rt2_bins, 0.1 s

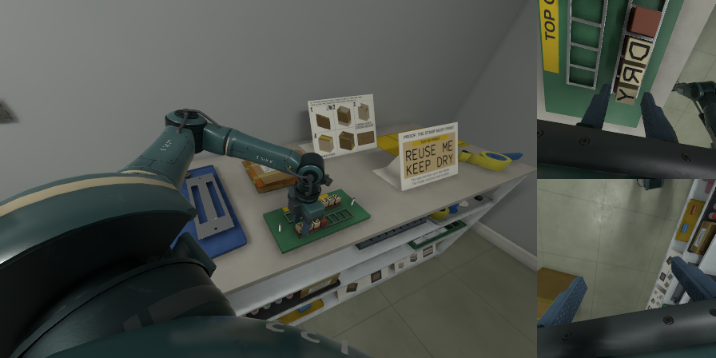R 306 -329 1148, 0 0 -100, 0 100 0, 110. L 413 232 920, 0 0 -100, -38 -92 0, 40. Base. Head 44 38. Camera 92 60 1371, 57 55 -61, 70 -72 0

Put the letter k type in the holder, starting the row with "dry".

0 128 128 128 128 128 128 0 124 137 138 128 128 145 163 128 128 128 128 128
